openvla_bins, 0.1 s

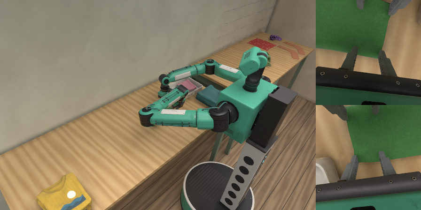R 64 -7 1792, 8 87 49, -76 37 -53, 46. L 126 40 1738, -20 66 72, 76 -36 54, 46. Base. Camera 1946, 6 -78 -62

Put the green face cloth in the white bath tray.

127 132 130 128 128 128 106 128 131 130 128 128 128 106 128 128 128
